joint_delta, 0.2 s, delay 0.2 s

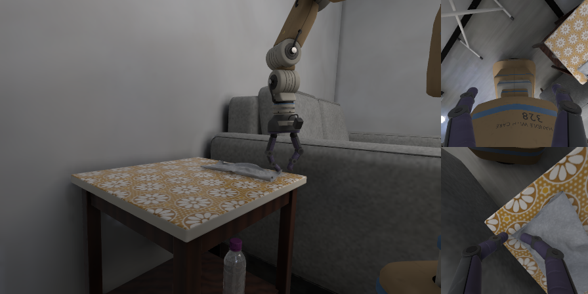R joints 7 114 -60 120 -27 -3 99, 141 -553 525, -7 0 -100, 99 9 -7, 21, tips 0 -19 146, 0 18 146. L joints 170 -11 -104 83 -66 70 -79, 284 -10 919, 0 0 -100, 0 -100 0, 126, tips 0 75 146, 0 -74 147. Torso joints 209. Camera 386 98 650, -9 -99 -11, -100 9 3

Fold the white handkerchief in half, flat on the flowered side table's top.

R473476578485406510526501t500500499i500501500
